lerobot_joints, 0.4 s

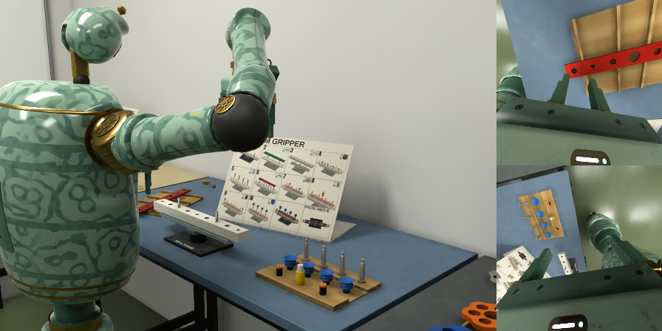R joints 138 77 -89 126 -123 157 -110, 287 -339 387, 0 0 -100, -99 -17 0, 110. L joints 52 81 -61 115 107 -96 -27, 372 416 80, -1 1 -100, 100 1 -1, 36. Torso joints 356. Base. Camera -351 -1253 586, 56 80 -23, 82 -57 -1
{"right_j1.pos": 137.9, "right_j2.pos": 76.6, "right_j3.pos": -89.1, "right_j4.pos": 126.0, "right_j5.pos": -123.0, "right_j6.pos": 156.9, "right_j7.pos": -109.6, "right_grip.pos": 100, "left_j1.pos": 52.1, "left_j2.pos": 81.1, "left_j3.pos": -60.6, "left_j4.pos": 115.0, "left_j5.pos": 107.3, "left_j6.pos": -96.1, "left_j7.pos": -27.2, "left_grip.pos": 32, "t1.pos": 355.9, "forward.pos": 0.0, "left.pos": 0.0, "turn_left.pos": 0.0}

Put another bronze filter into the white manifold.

{"right_j1.pos": 137.8, "right_j2.pos": 76.4, "right_j3.pos": -89.1, "right_j4.pos": 125.9, "right_j5.pos": -123.0, "right_j6.pos": 156.8, "right_j7.pos": -109.6, "right_grip.pos": 100, "left_j1.pos": 52.1, "left_j2.pos": 81.0, "left_j3.pos": -60.6, "left_j4.pos": 114.8, "left_j5.pos": 107.3, "left_j6.pos": -96.2, "left_j7.pos": -27.3, "left_grip.pos": 32, "t1.pos": 355.9, "forward.pos": 2.2, "left.pos": 82.8, "turn_left.pos": -9.9}
